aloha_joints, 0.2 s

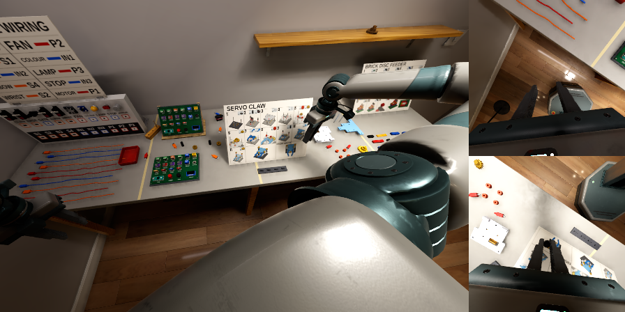R joints 50 101 -72 117 86 -67 20, 342 -602 146, 0 0 -100, 3 100 0, 17. L joints 98 61 -119 118 -97 69 73, 504 354 127, 0 0 -100, 27 -96 0, 50. Torso joints 780. Base. Head -33 54. Camera 114 -41 696, 49 -32 -81, -55 -84 0
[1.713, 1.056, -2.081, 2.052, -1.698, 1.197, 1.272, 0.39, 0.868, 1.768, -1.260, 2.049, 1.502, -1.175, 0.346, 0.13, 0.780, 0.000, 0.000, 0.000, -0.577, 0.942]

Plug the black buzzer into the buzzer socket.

[1.713, 1.057, -2.081, 2.053, -1.698, 1.196, 1.272, 0.39, 0.893, 1.634, -1.160, 2.145, 1.457, -1.321, 0.423, 0.00, 0.780, 0.000, 0.000, 0.000, -0.577, 0.942]
